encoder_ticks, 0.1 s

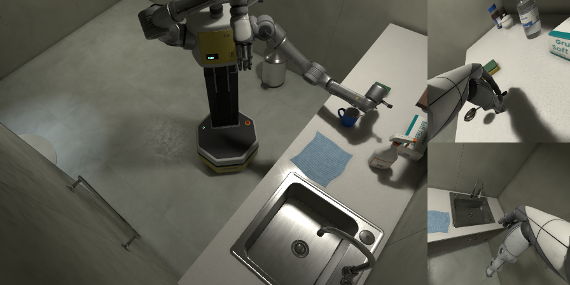R joints 130 36 -66 79 -86 103 -107, 480 90 630, 0 0 -100, 100 0 0, 104, tips 9 -10 133, 25 112 135, 7 113 135, -11 113 131. L joints 20 45 26 60 -9 -105 93, 391 833 63, 0 0 -100, 70 -71 0, 0, tips 18 -43 123, 19 -60 123, 7 -48 69, -11 -45 62. Torso joints 856. Camera 1324 -28 1404, -52 -4 -86, 7 99 -9
3531,2458,1302,2946,1069,3220,827,104,9,-10,133,25,112,135,7,113,135,-11,113,131,2275,2555,2343,2727,1941,858,3110,0,18,-43,123,19,-60,123,7,-48,69,-11,-45,62,856

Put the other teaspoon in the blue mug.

3531,2458,1302,2946,1068,3220,827,104,9,-10,133,25,112,135,7,113,135,-11,113,131,2283,2573,2359,2783,1934,802,3080,0,18,-48,121,20,-56,121,7,-48,69,-11,-45,62,856
